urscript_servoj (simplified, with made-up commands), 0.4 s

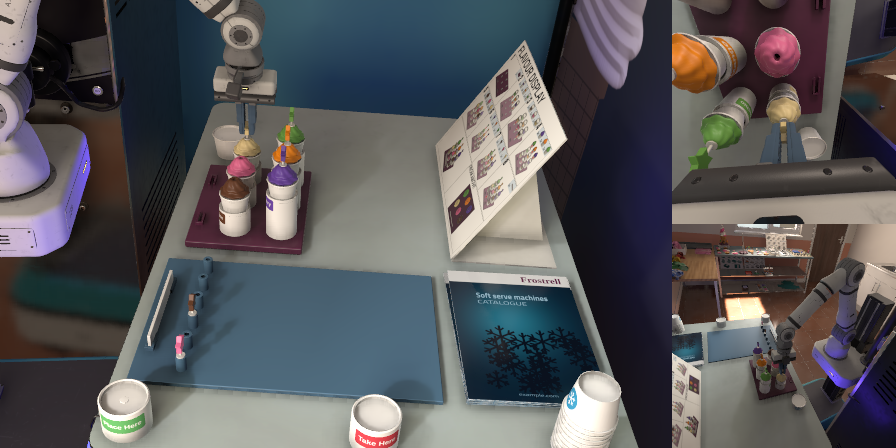R joints -3 16 120 15 43 -90, 497 65 136, 2 18 -98, -99 14 0, 7. Torso joints 501. Camera 496 -1275 853, 11 81 -57, 99 -10 6
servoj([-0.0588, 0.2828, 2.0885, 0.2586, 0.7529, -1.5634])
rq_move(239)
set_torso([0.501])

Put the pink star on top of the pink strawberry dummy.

servoj([-0.0586, 0.2799, 2.0853, 0.2572, 0.7599, -1.5660])
rq_move(212)
